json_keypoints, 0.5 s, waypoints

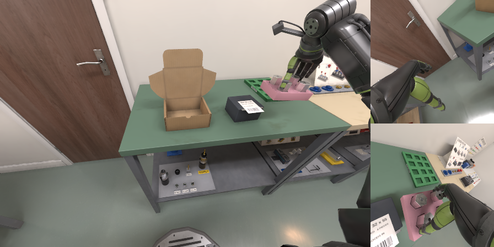R 519 -476 1034, 0 -1 -100, 60 -80 0, 96, tips 16 -13 122, 22 108 122, 4 115 122, -13 106 123, -29 105 102. L 281 422 1004, 0 0 -100, -100 0 0, 96, tips 15 12 123, 21 -106 124, 4 -106 125, -13 -107 122, -28 -104 102. Base. Head -8 41. Camera 104 -12 1232, 74 -10 -66, -14 -99 0
{"right": {"points": [519.3, -475.6, 1154.0, 484.6, -429.9, 1033.7, 554.3, -522.6, 1034.3], "thumb": [16.4, -12.9, 122.3], "index": [21.8, 107.7, 122.0], "middle": [3.5, 115.2, 121.6], "ring": [-13.1, 105.8, 122.5], "little": [-28.6, 104.6, 101.7]}, "left": {"points": [281.1, 422.3, 1124.2, 223.0, 422.4, 1004.2, 339.0, 422.3, 1004.1], "thumb": [15.0, 12.0, 123.1], "index": [21.1, -105.7, 124.2], "middle": [4.0, -106.2, 125.3], "ring": [-12.6, -106.9, 121.5], "little": [-28.2, -104.4, 102.2]}, "base": [0.0, 0.0, 0.000], "head": [-0.136, 0.720]}

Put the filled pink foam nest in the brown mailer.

{"right": {"points": [521.8, -376.2, 1197.0, 486.6, -332.1, 1076.7, 557.4, -421.6, 1077.3], "thumb": [11.4, 2.1, 124.3], "index": [14.3, 93.0, 124.9], "middle": [8.3, 93.8, 125.0], "ring": [-9.1, 102.8, 122.5], "little": [-28.2, 105.1, 101.5]}, "left": {"points": [280.7, 423.1, 1123.8, 222.6, 423.0, 1003.8, 338.6, 422.9, 1003.8]}, "base": [0.0, -0.2, 0.000]}
